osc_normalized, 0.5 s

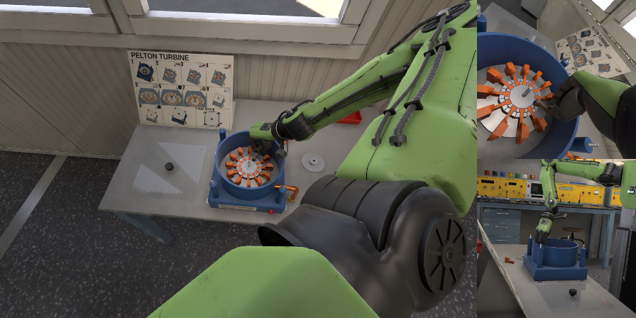R 396 -358 126, 4 -11 -99, 95 30 0, 7, tips 15 37 124, 24 58 125, 6 58 125, -10 42 56. Base. Head -37 57. Camera 106 -43 710, 43 -33 -84, -61 -80 0

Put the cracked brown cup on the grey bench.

[0.007, 0.003, 0.208, 0.000, 0.000, 0.000, 1.00, 0.000, 0.000, 0.000, 0.000, 0.000, 0.000, 0.000, 0.000, 0.000, 0.000, 0.000, 0.000, 0.000, 0.000, 0.000, 0.000, 0.000]
